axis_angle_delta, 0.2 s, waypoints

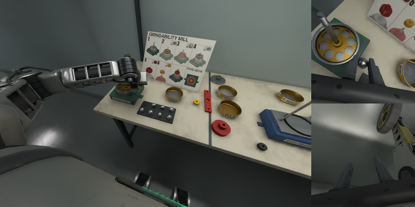R 94 -328 488, 18 10 -98, -50 87 0, 50. L 501 261 913, 56 21 -80, 37 -93 2, 24. Base. Camera 113 26 1272, 61 21 -76, 33 -94 0

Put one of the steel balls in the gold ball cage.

right position: 0.0 0.0 0.0
left position: 0.8 1.1 0.7; rotation: -0.02 0.05 1.00 9.0; gripper: 1.6
base: 0.0 0.0 0.0
